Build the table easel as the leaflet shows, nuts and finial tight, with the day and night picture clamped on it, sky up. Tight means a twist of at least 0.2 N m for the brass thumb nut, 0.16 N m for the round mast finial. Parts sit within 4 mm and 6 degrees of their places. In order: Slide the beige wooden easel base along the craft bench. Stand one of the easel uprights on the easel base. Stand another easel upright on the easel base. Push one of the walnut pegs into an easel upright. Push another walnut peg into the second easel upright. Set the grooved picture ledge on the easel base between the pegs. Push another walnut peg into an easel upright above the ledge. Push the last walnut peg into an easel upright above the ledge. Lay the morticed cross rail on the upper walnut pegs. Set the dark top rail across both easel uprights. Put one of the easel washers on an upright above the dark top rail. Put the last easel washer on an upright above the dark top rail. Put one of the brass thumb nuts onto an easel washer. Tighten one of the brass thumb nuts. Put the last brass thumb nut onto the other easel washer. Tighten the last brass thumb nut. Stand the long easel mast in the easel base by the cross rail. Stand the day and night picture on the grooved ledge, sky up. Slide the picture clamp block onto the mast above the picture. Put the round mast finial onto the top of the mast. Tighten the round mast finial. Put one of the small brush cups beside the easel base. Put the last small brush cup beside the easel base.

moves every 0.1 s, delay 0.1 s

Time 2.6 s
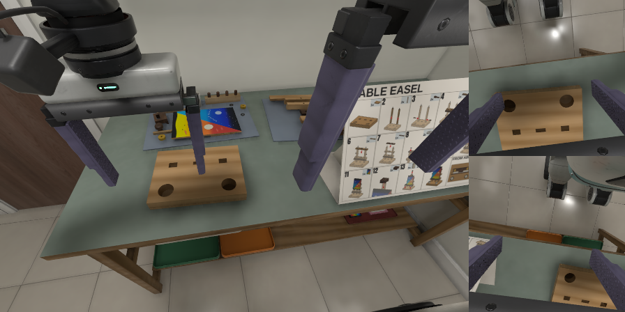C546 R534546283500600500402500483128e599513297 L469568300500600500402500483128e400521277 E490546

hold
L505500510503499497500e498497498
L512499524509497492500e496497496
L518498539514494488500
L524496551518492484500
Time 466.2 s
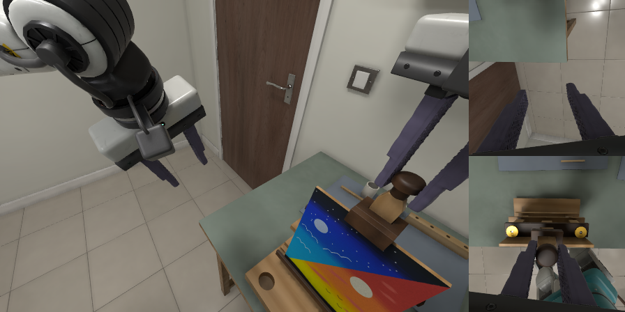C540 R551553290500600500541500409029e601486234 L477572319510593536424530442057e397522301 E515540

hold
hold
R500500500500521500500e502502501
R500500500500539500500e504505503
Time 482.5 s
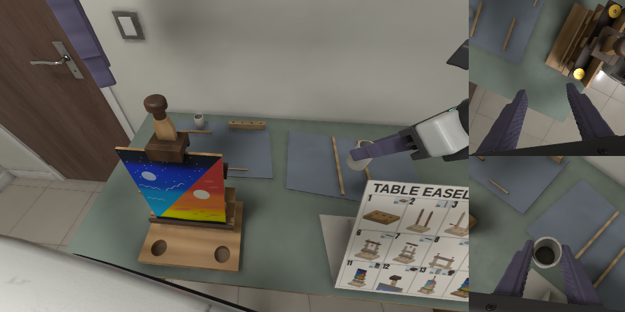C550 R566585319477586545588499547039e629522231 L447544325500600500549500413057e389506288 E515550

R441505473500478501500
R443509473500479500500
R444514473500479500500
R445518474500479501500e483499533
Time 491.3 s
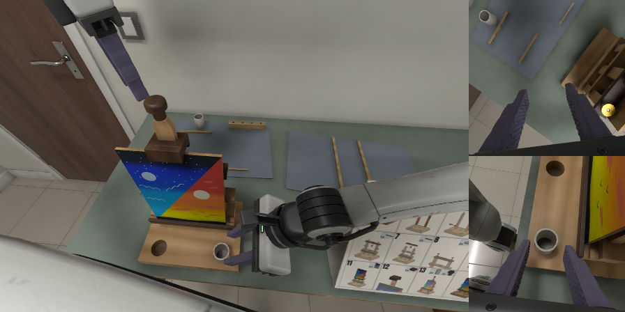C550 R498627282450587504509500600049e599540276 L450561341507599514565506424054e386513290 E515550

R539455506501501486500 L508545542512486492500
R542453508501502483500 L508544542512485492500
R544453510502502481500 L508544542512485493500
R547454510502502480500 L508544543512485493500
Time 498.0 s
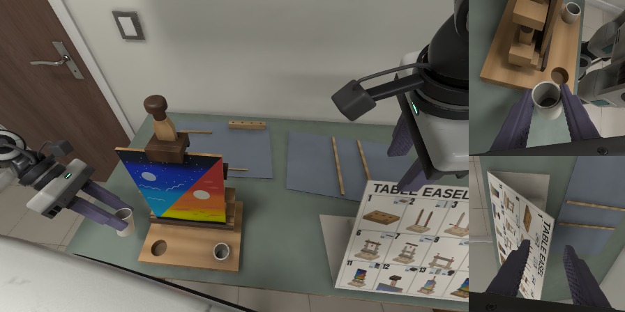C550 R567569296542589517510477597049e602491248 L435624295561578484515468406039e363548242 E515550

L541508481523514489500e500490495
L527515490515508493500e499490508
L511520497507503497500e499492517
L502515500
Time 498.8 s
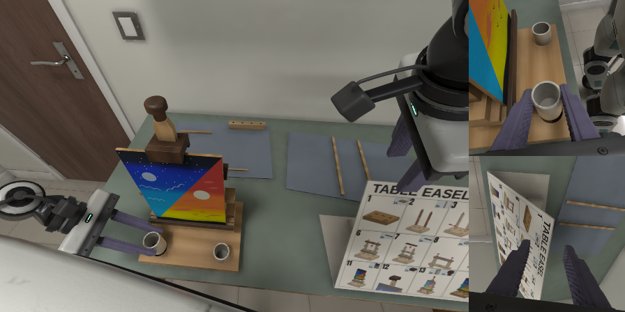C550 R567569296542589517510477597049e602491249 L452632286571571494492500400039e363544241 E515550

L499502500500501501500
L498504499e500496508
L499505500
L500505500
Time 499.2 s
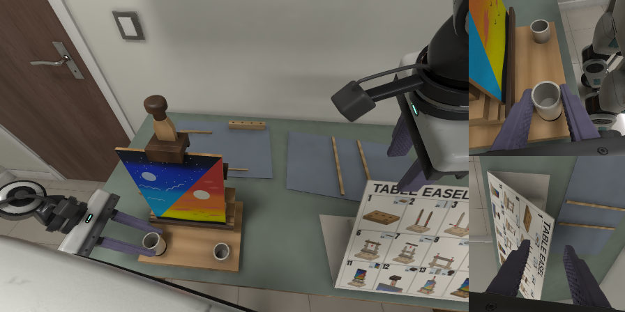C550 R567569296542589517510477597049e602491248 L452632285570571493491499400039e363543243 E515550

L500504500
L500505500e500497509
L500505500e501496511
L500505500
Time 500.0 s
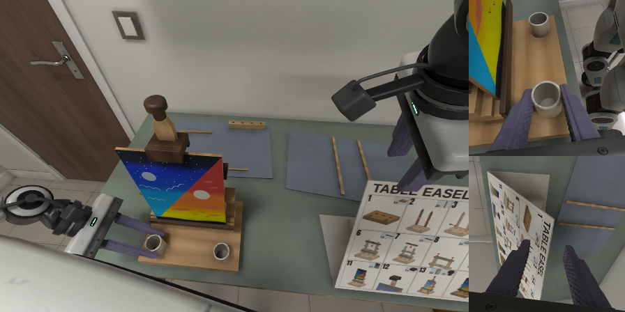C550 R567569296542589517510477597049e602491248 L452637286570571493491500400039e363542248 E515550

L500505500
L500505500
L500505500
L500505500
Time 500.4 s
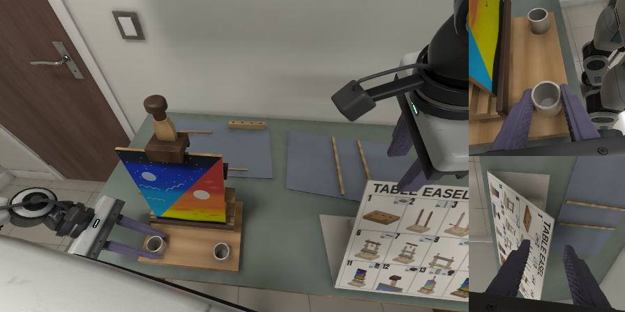C550 R567569296542589517510477597049e602491248 L452639286570571493491500400039e363542251 E515550

L500505500
L500505500
L500500500
hold
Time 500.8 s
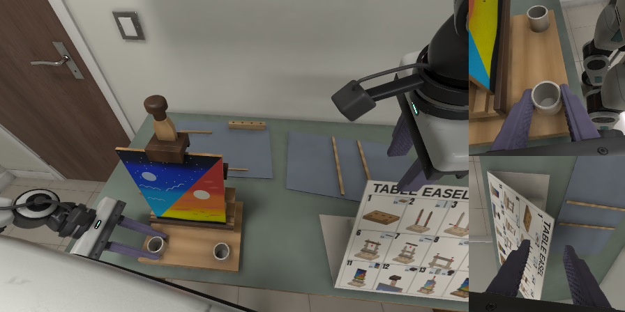C550 R567569296542589517510477597049e602491249 L452641286570571493491500400039e363542253 E515550

hold
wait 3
L500500500500500500514
L500500500500500500510
hold
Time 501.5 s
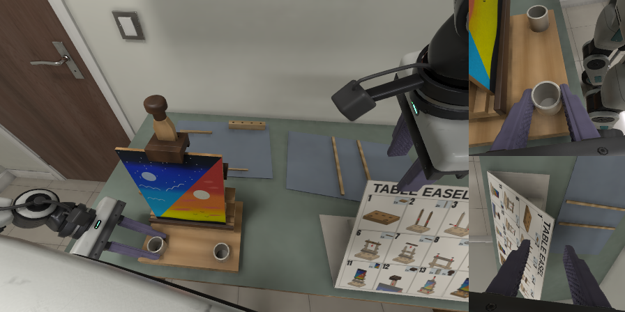C550 R567569296542589517510477597049e602491248 L452640286570571493491500400039e363542252 E515550

hold
hold
hold
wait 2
R489513504503496506460 L492492501
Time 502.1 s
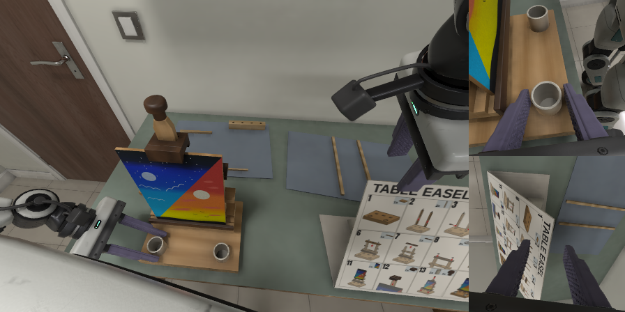C550 R567569296542589517510477597049e602491248 L452640286570571493491500400049e363542252 E515550

R476527509506491513460 L484483501
R466538511507489519460 L480479501
R460545511508488523460 L479480504499500500460
R456549508507489525478e522535505 L476483512494497496460
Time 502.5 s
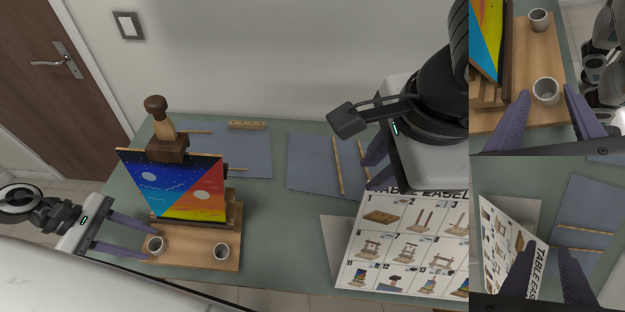C550 R558579299524593527505472596022e607497250 L446634286570571494491500400049e363540244 E515550

R454549504505490526500e520537505 L474486522488493492460
R452546500504493527500e520545506 L477495533482489487460
R452544498502498529500e520552505 L482504541477486484480
R452542497499503533500e518558501 L490510543477485484500
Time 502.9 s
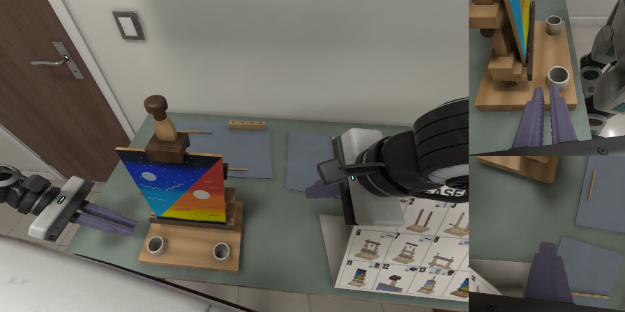C550 R538600301484592535504465594000e616514253 L435629295578561490500483401008e363541246 E515550

R455538496497508534500 L499513539480486486500
R466530495496514531500e515562490 L508512523488491491500
R475523495495518528500e512563481 L514510507
R481519496496518524500e507562477 L513507499499499500500e503505503
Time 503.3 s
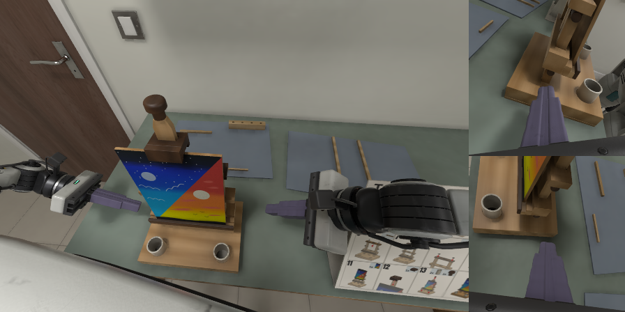C550 R519616299448577537530476592000e622539252 L434633310591541490511455411000e368546270 E515550

R488518498497515517500 L507504499
R492518500497513511500
R493518501498512509500
R493517501498511509500e493545476
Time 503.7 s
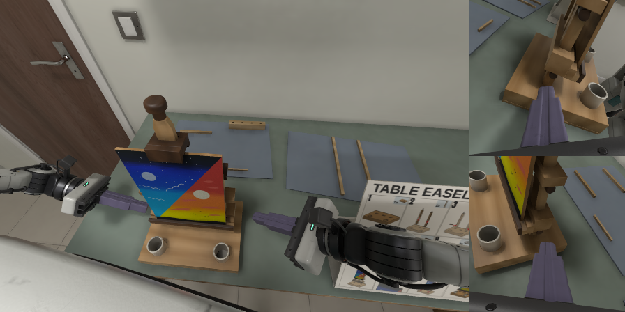C550 R513624298438564546555493583000e624562244 L437635310591540491511454412000e369548272 E515550

R491517505498508507500e489543479
R488517510499504503500e485533492
R489512509500502501500
hold
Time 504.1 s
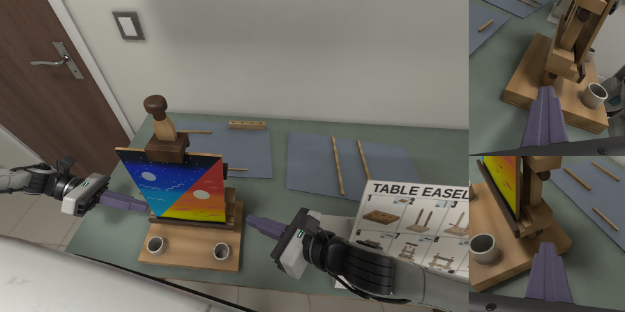C550 R508632301438559551564501577000e619579238 L437635310591541491512454412000e369548272 E515550

hold
hold
R495505505501500500500 L508503499
R490509509e489513504 L516506498500499500500
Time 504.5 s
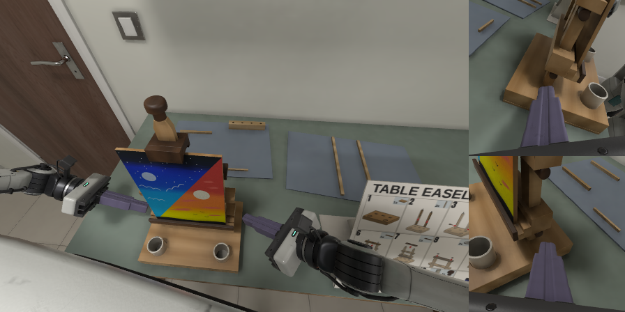C550 R507633302438559552565501576000e617581238 L437635310591540491512454412000e369548272 E515550

R488507507e488514504 L516506498
R490504504e490511503 L512503498
R493502502e493508502 L509501499
R494501501e495506501 L507500500
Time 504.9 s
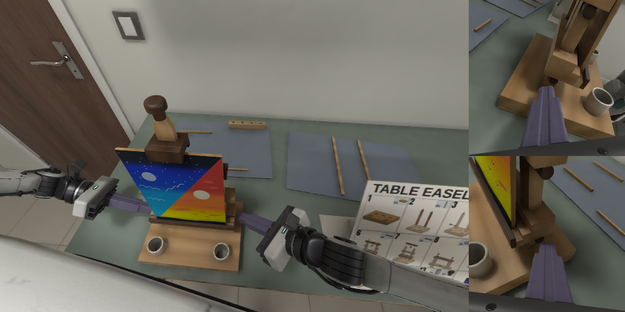C550 R503636305438559553565500576000e613586240 L444637309591540492512454412000e370549273 E515550

Re496504501
R496501500500499500500
R496501500 L502501500
hold
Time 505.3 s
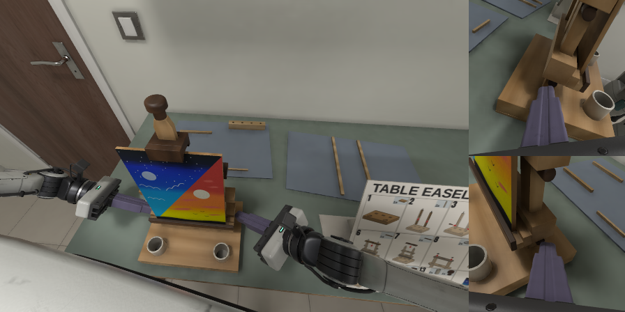C550 R502636305439559553565500576000e612587240 L445637309591541492512454412000e370549273 E515550

R497500500 L501500500
R504498497e503501493 L493499501
R512494494500499500540e508499484 L484496501500500500540
R520484487500499500540e516492477 L476486495500500500540
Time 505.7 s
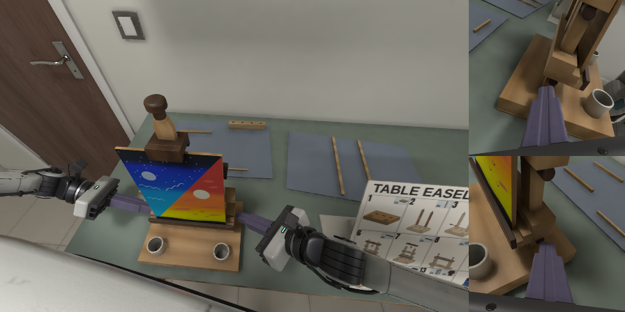C550 R504635304438559552565500576000e613587238 L443637309591540492512454412000e370549273 E515550

R523472481500497500540e523479478 L475475489500500500540
R521461479500493500540e528462488 L480465484501500500540
R518452480501489500540e529448495 L484460484500500500540
R517450481500487500540e526443494 L477464500500500500540
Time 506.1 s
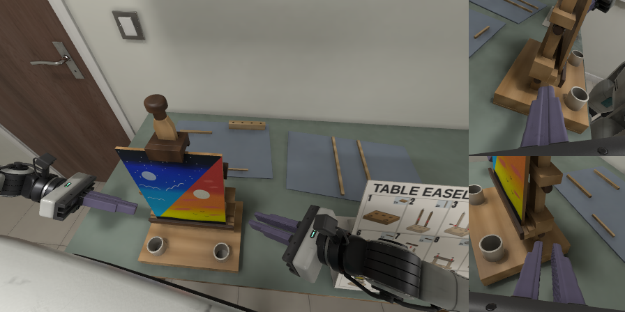C550 R513621296435559548559500581025e622578230 L433625304591541492513455412000e365543261 E515550

R516452482500487500524 L468470518500501500540
R512462487500490500500 L471479522499501499540
R507474491499493500500 L480487517499500499540
R503486495 L490494509500500499527
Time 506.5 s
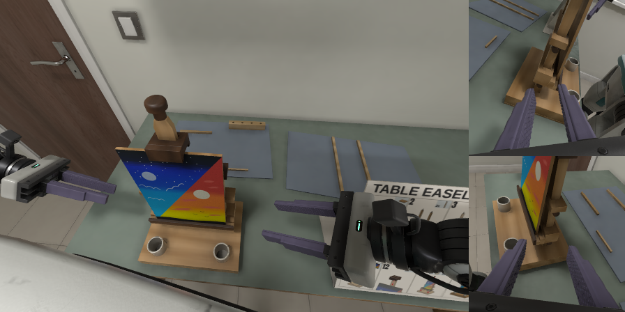C550 R519603289428559537545499589060e631557226 L421613310591541492513454412044e364541255 E515550

R501495498500498500500
hold
hold
R502508511509496496460
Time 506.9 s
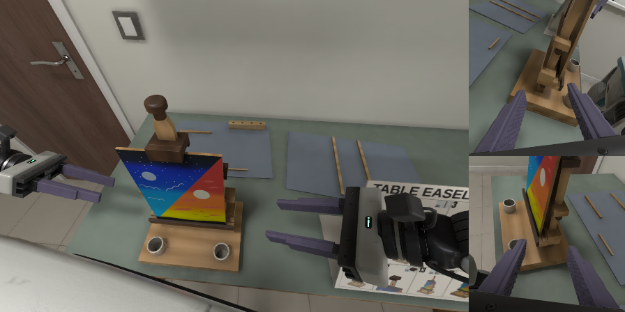C550 R520601288427559535543499590060e632554225 L420612312591540492512454412060e364541256 E515550

R504517522519492491460
R505524529526488487460
R505528531532485484500
R503531525535484483460e494516508
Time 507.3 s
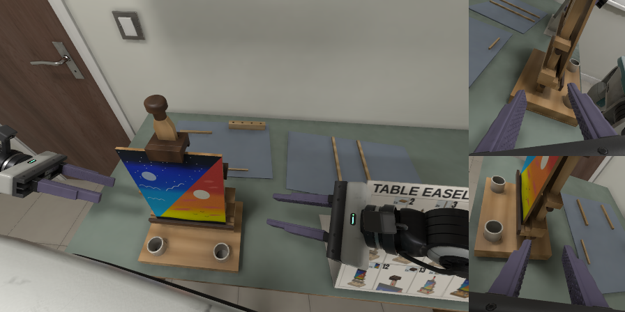C550 R521609298430558542526466590035e631558228 L420612312591540492512454412060e364541256 E515550

R499531516536483483476
R493529502536483483500
R488528491534484483500
R485524488529487486500
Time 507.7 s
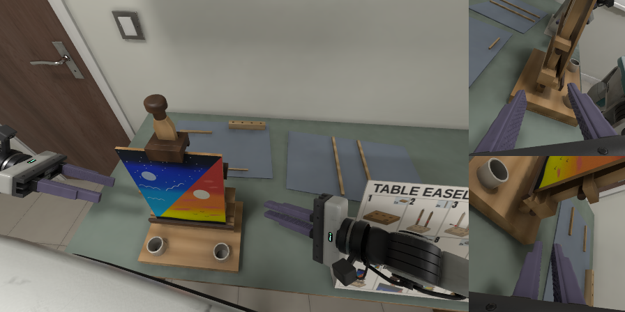C550 R519622303431549554491421560003e628567229 L420612311591540492512454412060e364541256 E515550

R483522491523490489500
R482520494519492491500
R482517502512495494500e476536484
R483513509505498497500e479526498
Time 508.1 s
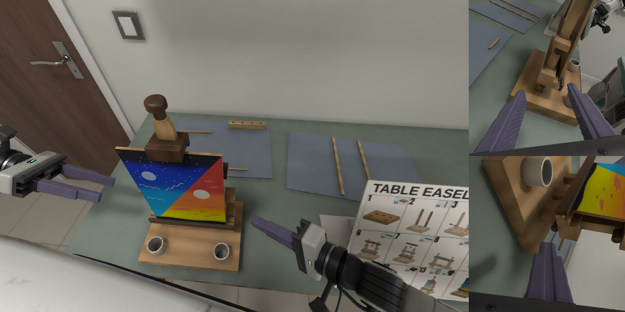C550 R512631299430541558470409528000e620586218 L420612312591540492512455412060e364541256 E515550

R489507507e488514503
Re496504501
hold
R500500500
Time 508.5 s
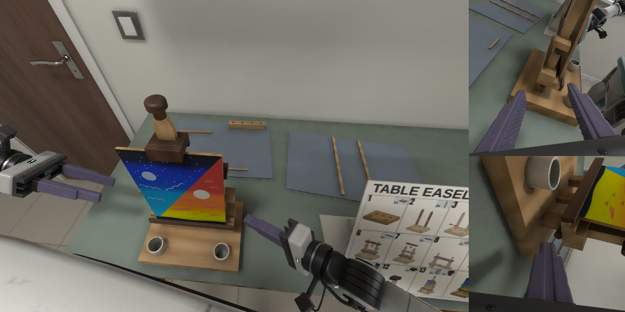C550 R508634302430541559468409526000e614593218 L420612312591540492512455412060e364541256 E515550

R499501501
R496502504
R493504508e491509504
R491505509e489511504
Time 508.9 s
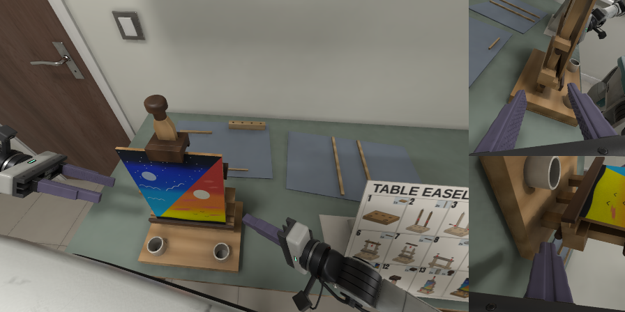C550 R507635303430541559469409526000e613594218 L420612312591540492512454412060e364541256 E515550

R492504507e491508504
R496502504e495504502
Re499502500
hold
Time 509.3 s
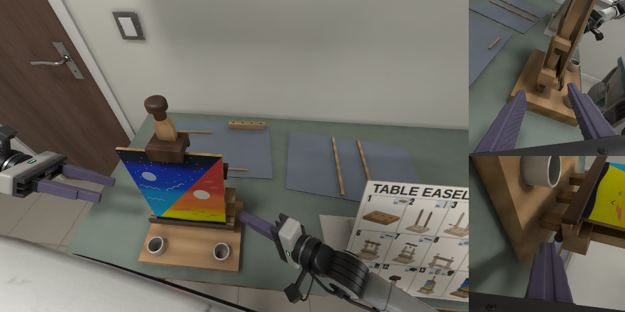C550 R504637306430541558468409526000e610597220 L420612312591540492512454412060e364541256 E515550

hold
hold
R498500500
R496500500
R495500501e493506497
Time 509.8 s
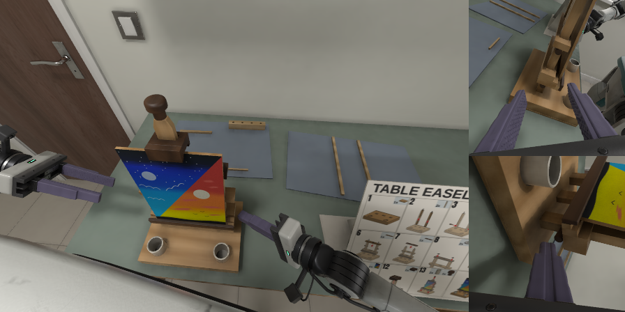C550 R504636306430541559469409526000e609597220 L420612312591540492512454412060e364541256 E515550

R495500501e492507496
R494500500e493507497
R494500500e494506498
Re495504499
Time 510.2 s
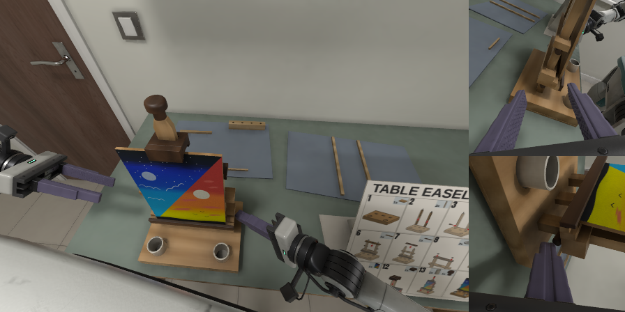C550 R502636306430541559468409526000e607600219 L420612312591540492512454412060e364541256 E515550

R500500500
hold
hold
hold
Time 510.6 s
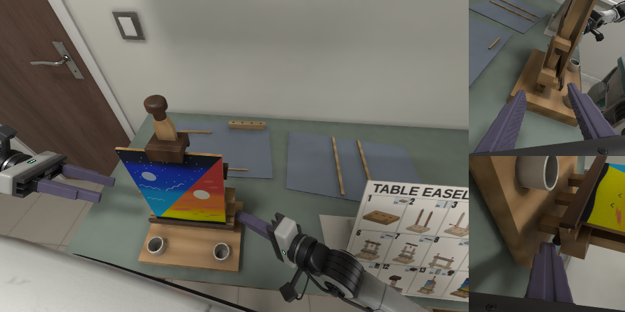C550 R502636306430541559469409526000e606600218 L420612312591540492512454412060e364541256 E515550

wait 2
R507497495
R516493490500499501540e514489488
R523486486500499501540e519484481
R526476485500500500540
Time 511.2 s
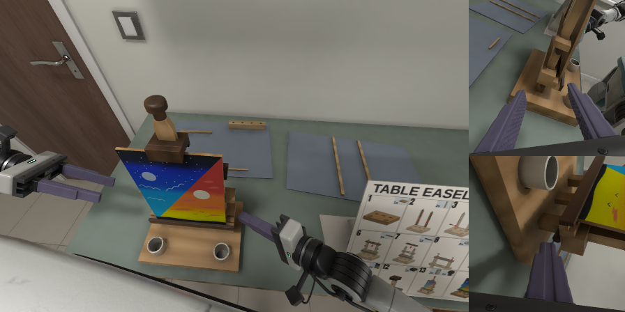C550 R505635304430541558469409526000e609598216 L420612312591540492512454412060e364541256 E515550

R526464490500500500540
R524456496500500500540
R522454500500500500540
R520456500500500500521
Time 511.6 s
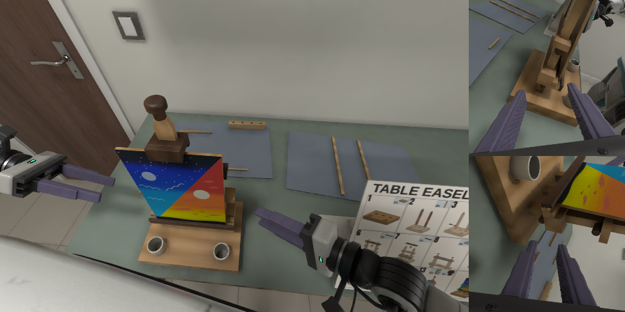C550 R517620299430541558469409526039e620586210 L420612312591540492512454412060e364541256 E515550

R516466500
R510477500
R505488501
hold
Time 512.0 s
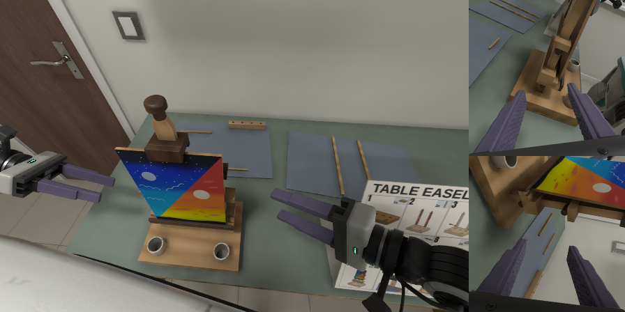C550 R524605299430541558469409526060e627574210 L420612312591540492512454412060e364541256 E515550

hold
hold
hold
hold
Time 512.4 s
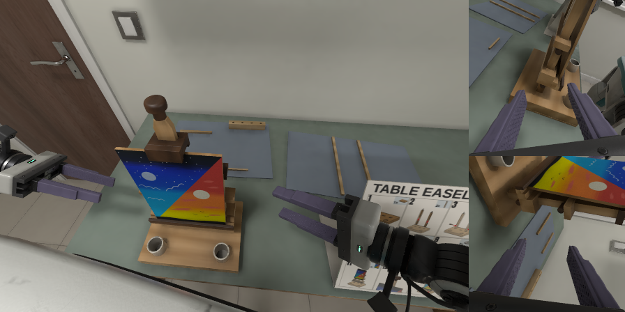C550 R524604299430541558469409526060e628573210 L420612312591540492512454412060e364541256 E515550

hold
hold
hold
hold
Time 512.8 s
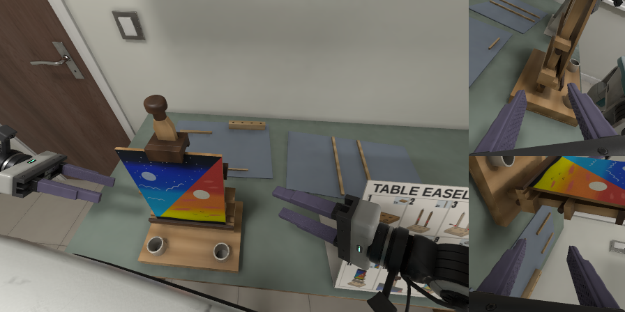C550 R524604299430541558469409526060e628573210 L420612312591540492512454412060e364541256 E515550

hold
hold
hold
hold
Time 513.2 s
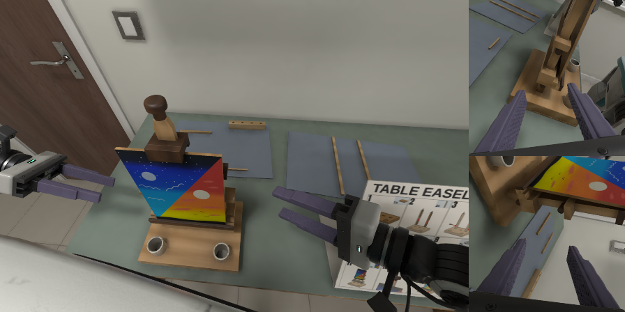C550 R524604299430541558469409526060e628573210 L420612312591540492512454412060e364541256 E515550

done
